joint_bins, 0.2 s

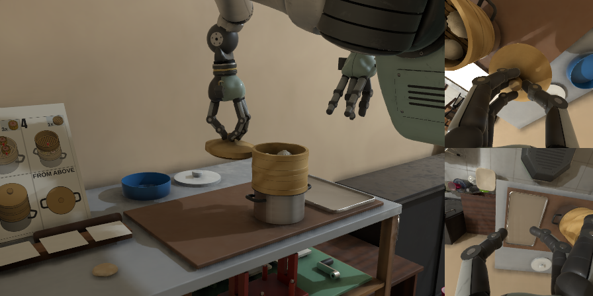R joints 130 47 -124 124 -73 20 59, 445 -242 246, 0 0 -100, -22 97 0, 38, tips 0 -29 145, 23 103 129, 0 27 147, -23 103 129. L joints 106 1 -119 59 -72 33 8, 626 21 189, -6 -5 -100, 78 61 -8, 18, tips 0 13 143, 23 -7 144, 0 -22 148, -23 -7 144. Torso joints 755. Base. Camera -270 704 432, 78 -58 -24, -59 -81 1

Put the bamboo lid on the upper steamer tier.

128 128 128 128 128 128 128 78 128 128 128 128 128 128 128 128 128 128 128 128 148 128 123 137 127 145 133 5 128 129 128 128 128 128 128 128 128 128 127 128 129 128 128 128
